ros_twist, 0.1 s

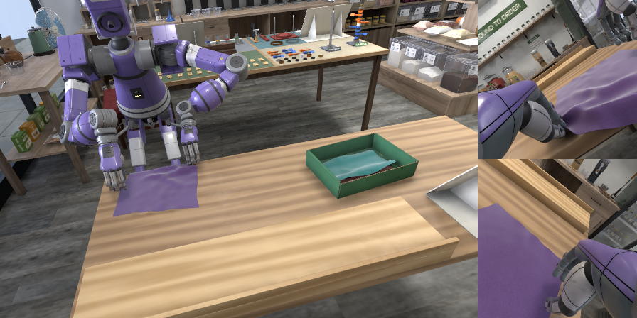R 589 -42 54, -3 0 -100, 100 1 -3, 36, tips 15 21 124, 21 72 126, 4 73 125, -12 73 121. L 493 194 20, 41 -1 -91, -91 3 -41, 0, tips 14 -41 125, 20 -50 125, 4 -47 126, -13 -47 122. Base. Camera 1449 221 658, -81 14 -57, 22 97 -7

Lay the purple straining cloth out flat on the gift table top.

right_twist: {linear: {x: 0.130, y: -0.006, z: -0.053}, angular: {x: -0.01, y: 0.20, z: 0.01}}
right_gripper: {position: 0.036}
right_thumb: {thumb_x: 0.000, thumb_y: 0.000, thumb_z: 0.000}
right_index: {index_x: 0.000, index_y: 0.000, index_z: 0.000}
right_middle: {middle_x: 0.000, middle_y: 0.000, middle_z: 0.000}
right_ring: {ring_x: 0.000, ring_y: 0.000, ring_z: 0.000}
left_twist: {linear: {x: 0.000, y: 0.000, z: 0.000}, angular: {x: 0.00, y: 0.00, z: 0.00}}
left_gripper: {position: 0.000}
left_thumb: {thumb_x: 0.000, thumb_y: 0.000, thumb_z: 0.000}
left_index: {index_x: 0.000, index_y: 0.000, index_z: 0.000}
left_middle: {middle_x: 0.000, middle_y: 0.000, middle_z: 0.000}
left_ring: {ring_x: 0.000, ring_y: 0.000, ring_z: 0.000}
cmd_vel: {linear: {x: 0.000, y: 0.000}, angular: {z: 0.00}}
